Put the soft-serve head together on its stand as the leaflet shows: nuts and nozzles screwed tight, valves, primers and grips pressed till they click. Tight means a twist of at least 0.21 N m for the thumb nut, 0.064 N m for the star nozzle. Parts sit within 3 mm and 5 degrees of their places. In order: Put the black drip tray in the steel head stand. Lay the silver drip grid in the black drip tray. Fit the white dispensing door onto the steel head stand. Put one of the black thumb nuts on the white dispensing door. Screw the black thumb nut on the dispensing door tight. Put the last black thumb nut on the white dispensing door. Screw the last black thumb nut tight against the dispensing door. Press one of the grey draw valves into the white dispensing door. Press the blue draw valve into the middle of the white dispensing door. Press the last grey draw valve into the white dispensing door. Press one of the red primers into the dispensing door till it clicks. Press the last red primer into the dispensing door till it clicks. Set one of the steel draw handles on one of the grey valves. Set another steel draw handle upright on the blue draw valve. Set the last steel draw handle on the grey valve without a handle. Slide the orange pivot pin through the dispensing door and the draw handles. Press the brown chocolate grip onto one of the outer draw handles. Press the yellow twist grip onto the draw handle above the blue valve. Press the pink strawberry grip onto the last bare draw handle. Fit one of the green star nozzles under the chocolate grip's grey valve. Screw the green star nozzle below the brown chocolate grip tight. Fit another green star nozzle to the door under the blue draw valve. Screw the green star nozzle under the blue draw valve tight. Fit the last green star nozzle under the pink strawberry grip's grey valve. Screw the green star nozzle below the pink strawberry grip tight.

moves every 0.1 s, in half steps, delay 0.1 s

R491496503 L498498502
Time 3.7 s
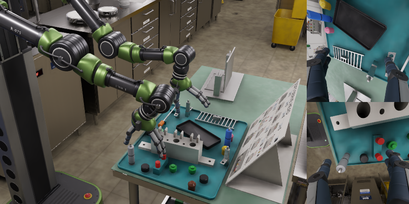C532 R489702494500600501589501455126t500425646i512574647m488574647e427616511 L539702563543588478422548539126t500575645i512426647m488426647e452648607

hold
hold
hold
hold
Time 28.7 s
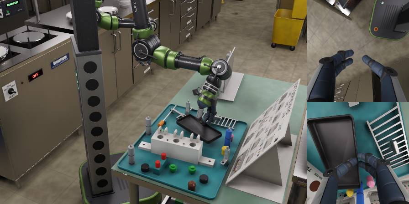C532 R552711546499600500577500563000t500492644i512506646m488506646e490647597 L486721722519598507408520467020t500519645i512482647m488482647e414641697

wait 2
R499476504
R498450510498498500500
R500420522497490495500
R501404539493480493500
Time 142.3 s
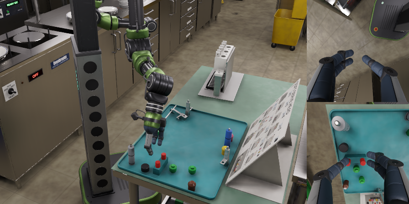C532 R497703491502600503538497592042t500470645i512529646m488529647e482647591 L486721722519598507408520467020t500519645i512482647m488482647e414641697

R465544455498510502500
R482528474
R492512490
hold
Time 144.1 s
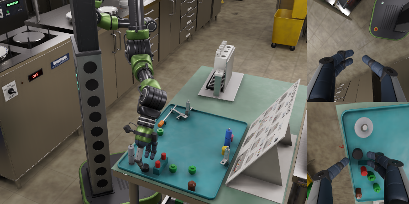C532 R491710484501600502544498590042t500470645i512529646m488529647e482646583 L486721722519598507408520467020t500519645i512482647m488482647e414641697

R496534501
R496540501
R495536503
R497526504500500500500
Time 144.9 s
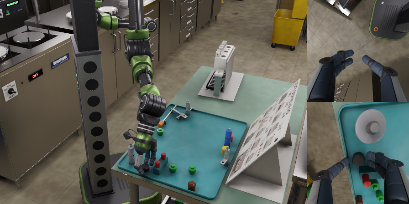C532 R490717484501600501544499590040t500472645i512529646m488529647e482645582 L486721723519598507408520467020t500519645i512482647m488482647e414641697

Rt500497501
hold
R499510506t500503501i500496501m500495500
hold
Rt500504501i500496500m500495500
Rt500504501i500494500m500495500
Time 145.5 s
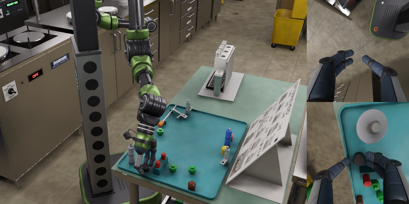C532 R490717484501600501544499590036t500473645i512526647m488525647e482645582 L486721722519598507408520467020t500519645i512482647m488482647e414641698

Rt500504500i500494500m500495500
Rt500505500i500495500m500495500
Rt500505500i500494500m500495500
Rt500501500i500494500m500495500
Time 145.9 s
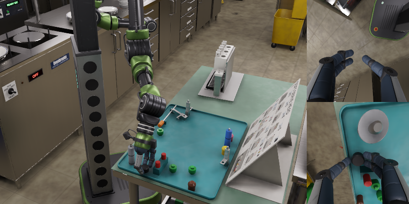C532 R490717483501600500544499590029t500475646i512520647m488520647e482645582 L486721722519598507408520467020t500519645i512482647m488482647e414641697

Ri500494500m500495500
Ri500499500m500494500
Rt500503499i500498499m500498499
Rt500508498i500495498m500496498
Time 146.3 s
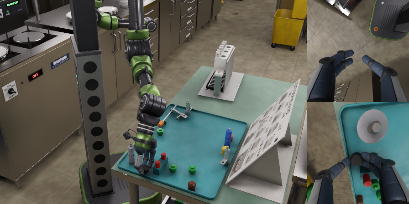C532 R490717484501600500544499590026t500474645i512517647m488516647e482645583 L486721722519598507408520467020t500519645i512482647m488482647e414641697

R501506506t500514496i500491496m500493496
R501498508t500515496i500491497m500492497
R501482508
R501462508m500494498
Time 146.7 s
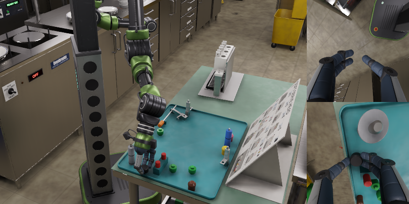C532 R490717484501600501544499590023t500474645i512515646m488514646e482645582 L486721722519598507408520467020t500519645i512482647m488482647e414641697

R499454504
R499466504i500491496m500492497
hold
hold
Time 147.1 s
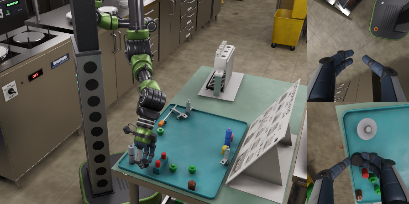C532 R490711485501600502544498590022t500476645i512516647m488516646e482646584 L486721722519598507408520467020t500519645i512482647m488482647e414641697

hold
hold
hold
hold
hold
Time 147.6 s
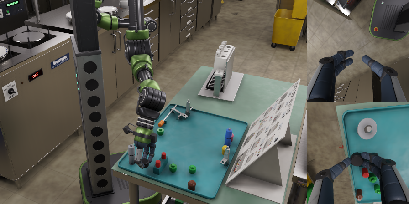C532 R490711484501600502544497590022t500476645i512516646m488516646e482646584 L486721722519598507408520467020t500519645i512482647m488482647e414641697

hold
R510482512500496500500
R524466525500490500500
R549452543500478500500
R571448557500468500500
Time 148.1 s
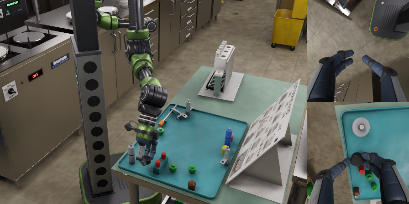C532 R493708486501600502541498591022t500476645i512516646m488516646e482646585 L486721722519598507408520467020t500519645i512482647m488482647e414641697

R591450569500458500500
R600454575500454500500
R606460578500452500500
R608464578500452498500
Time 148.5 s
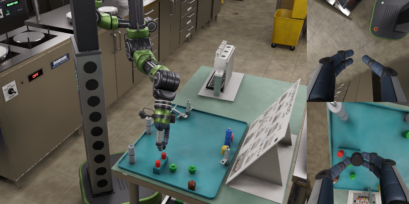C532 R508700498500600502518498598022t500476645i512516646m488516646e482647594 L486721722519598507408520467020t500519645i512482647m488482647e414641698

R608466580502450498500
R607468582502450498500
R606470586502450498500
R603474592500452498500
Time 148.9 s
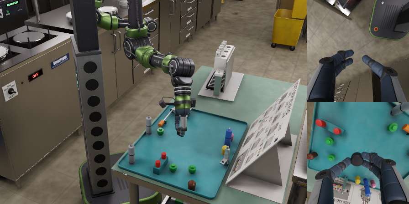C532 R526694512499600502489498599022t500476645i512516646m488516646e480648601 L486721722519598507408520467020t500519645i512482647m488482647e414641698

R600474597500454498500
R595476602500454498500
R588476607502456498500
R582478610502456498500
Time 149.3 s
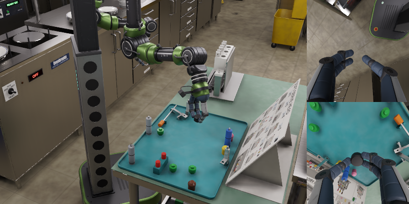C532 R543690528499600501462498592022t500476645i512516646m488516646e478648604 L486721722519598507408520467020t500519645i512482647m488482647e414641698

R575480615502456498500
R568480618502456498500
R563478623502458498500
R559478626502458498500
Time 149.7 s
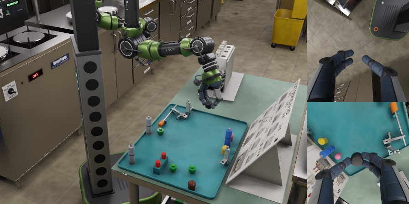C532 R556686548498600501440498580022t500476645i512516646m488516646e475648606 L486721722519598507408520467020t500519645i512482647m488482647e414641698

R554478630502458498500
R550480631502458498500
R543480634502456498500
R539480635502456500500
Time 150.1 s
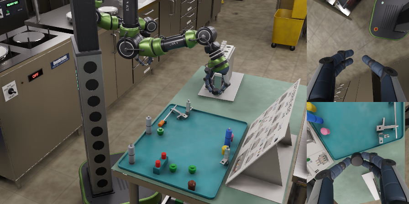C532 R565682570498600501422498562022t500476645i512516646m488516646e473647605 L486721722519598507408520467020t500519645i512482647m488482647e414641698

R533478636502456500500
R530478637502454498500
R528478639502454498500
R528480641502454498500
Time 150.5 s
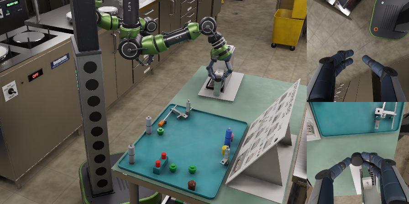C532 R571679593498600500408498539022t500476645i512516646m488516646e473648604 L486721722519598507408520467020t500519645i512482647m488482647e414641698

R529484635502456500500
R528492625502460500500
R525504600502470500500
R519512575502480500500
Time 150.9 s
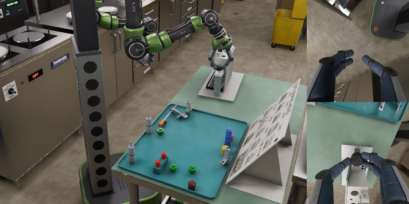C532 R576677616498600500401498515022t500476645i512516646m488516646e478648603 L486721722519598507408520467020t500519645i512482647m488482647e414641698

R513512543
R507506519502496498500
hold
hold
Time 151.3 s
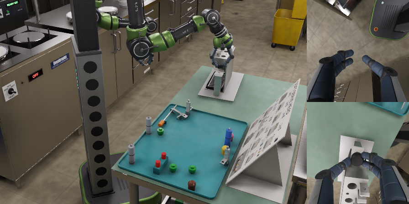C532 R578679623498600500400498509022t500476645i512516646m488516646e482648604 L487721722519598507408520467020t500519645i512482647m488482647e414641697

hold
hold
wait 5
R496500497
hold
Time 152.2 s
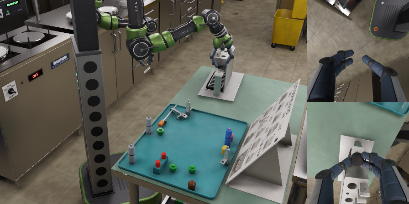C532 R578679623498600500400498509022t500476645i512516646m488516646e481648604 L486721722519598507408520467020t500519645i512482647m488482647e414641697

hold
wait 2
R496502499
R494506499
R496510499
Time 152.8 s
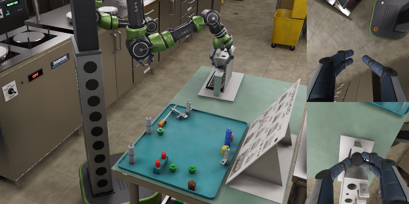C532 R578679623498600500400498509022t500476645i512516646m488516646e481648604 L486721722519598507408520467020t500519645i512482647m488482647e414641697

R498512498
R498514498
R498514498
R498512500i500491497m500490496
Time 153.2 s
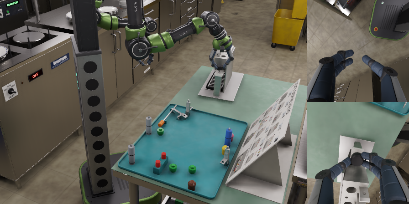C532 R578681623498600500400498509022t500476645i512516646m488516646e480648604 L486721722519598507408520467020t500519645i512482647m488482647e414641697

R498512500
R498512500
R498512498t500510497i500492498m500492497
R498498500t500511497i500490497m500491497
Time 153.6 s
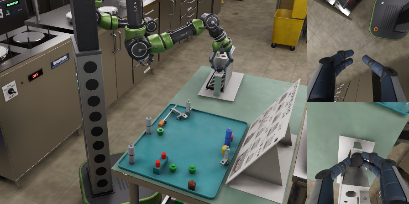C532 R578683623498600500400498509022t500477645i512516646m488516646e480648603 L486721723519598507408520467020t500519645i512482647m488482647e414641697

Rm500490497
hold
hold
hold
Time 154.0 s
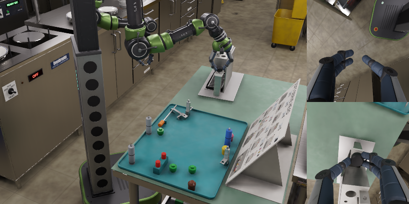C532 R578683623498600500400498509022t500477645i512516646m488516646e480648603 L486721722519598507408520467020t500519645i512482647m488482647e414641697

hold
R498500498500506500500
R498500498500526500500
R500502500500546500500
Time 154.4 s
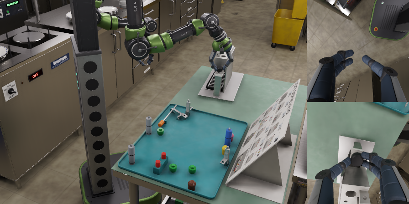C532 R578683623498600500400498509022t500476645i512516646m488516646e480648603 L486721722519598507408520467020t500519645i512482647m488482647e414641697

R500502500498560500500
R500502500498566502500
R500502500498568502500
R500502500498560502500
